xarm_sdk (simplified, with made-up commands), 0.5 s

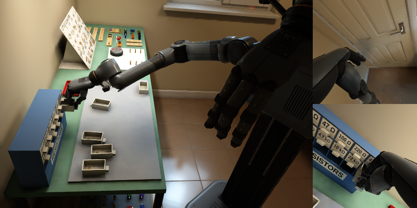R 593 -623 149, 23 -12 -97, 81 -52 26, 0, tips 16 40 123, 24 54 125, 6 53 124, -13 42 57. L 603 59 581, 0 0 -100, -100 0 0, 96, tips 17 13 122, 29 -106 123, 6 -107 125, -18 -107 121. Camera 923 182 812, -57 -55 -61, -75 65 11
right.set_servo_cartesian([592.6, -623.1, 149.2, 165.0, -1.4, 57.7])
right.set_gripper_position(0)
right.move_thumb(16.3, 40.4, 122.8)
right.move_index(24.1, 53.7, 124.7)
right.move_middle(5.6, 53.1, 124.1)
right.move_ring(-13.5, 42.3, 56.9)
left.set_servo_cartesian([603.3, 59.3, 580.9, 179.9, 0.0, -90.0])
left.set_gripper_position(850)
left.move_thumb(16.9, 12.7, 122.0)
left.move_index(29.1, -106.0, 123.5)
left.move_middle(5.6, -106.9, 124.6)
left.move_ring(-18.0, -107.0, 121.0)

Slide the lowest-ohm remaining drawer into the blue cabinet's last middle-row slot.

right.set_servo_cartesian([592.2, -622.3, 163.8, 152.1, 0.6, 47.6])
right.set_gripper_position(3)
right.move_thumb(16.2, 37.9, 123.0)
right.move_index(24.1, 54.9, 124.8)
right.move_middle(5.6, 54.6, 124.5)
right.move_ring(-13.3, 41.5, 57.3)
left.set_servo_cartesian([603.0, 59.7, 580.9, 179.9, 0.0, -90.0])
